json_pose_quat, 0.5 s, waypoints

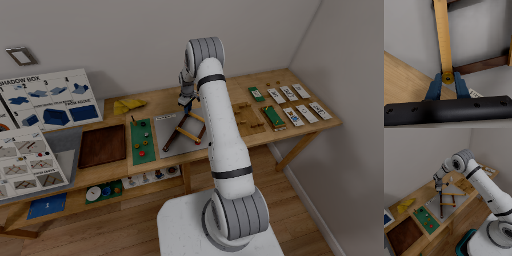R 677 -13 55, -1 0 -100, -65 76 0, 24. Base. Head -14 53. Camera -4 132 803, 58 -14 -80, -24 -97 0
{"arm": {"position": [0.677, -0.013, 0.055], "rotation": [0.003, 0.349, -0.937, 0.001], "gripper": 0.024}, "base": [0.000, 0.000, 0.000], "head": [-0.243, 0.925]}

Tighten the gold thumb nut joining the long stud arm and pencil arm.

{"arm": {"rotation": [0.003, 0.346, -0.938, 0.001], "gripper": 0.038}}
